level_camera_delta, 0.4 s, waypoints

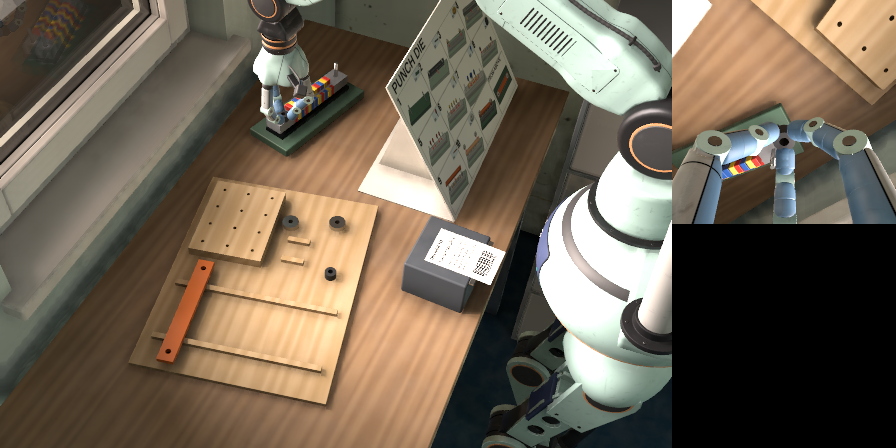R -83 1022 1158, 1 100 -2, -99 1 10, 13, tips 0 -14 146, 13 5 146, -14 9 146. Base. Camera 1149, 1 75 66, 100 -1 0

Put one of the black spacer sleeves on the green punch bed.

R486511565501509501487t500508496i488499495m512491493 B500500500
